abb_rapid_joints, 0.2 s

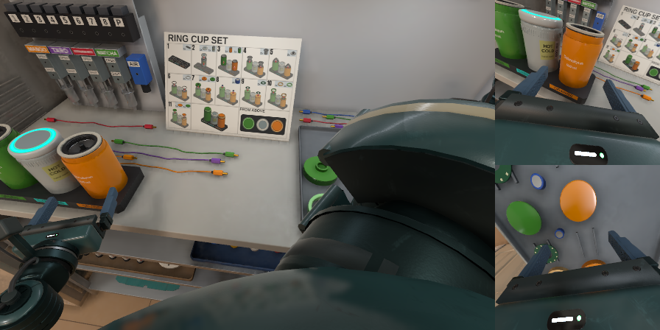R joints 89 145 -94 96 -89 85 -82, -16 -661 94, 0 0 -100, 53 -85 0, 110. L joints 59 31 -92 109 -29 -45 -86, 518 -35 98, 81 -57 -14, -58 -82 0, 105. Torso joints 400. Base. Head -48 46. Camera 84 -60 480, 47 -52 -72, -74 -67 0
T_ROB_R: MoveAbsJ [88.9,145.4,-94.5,95.7,-89.5,85.1,-82.1], vmax, fine, tool0;
T_ROB_R: g_MoveTo 109.7;
T_ROB_L: MoveAbsJ [58.6,31.2,-92.4,108.9,-28.7,-44.9,-86.1], vmax, fine, tool0;
T_ROB_L: g_MoveTo 105.1;
Set_torso [400.4];
Set_base [0.0,0.0,0.0];
Set_head [-47.7,45.7];

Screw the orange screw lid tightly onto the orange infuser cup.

T_ROB_R: MoveAbsJ [90.1,142.6,-96.1,80.2,-89.0,84.3,-95.5], vmax, fine, tool0;
Set_head [-47.6,45.7];
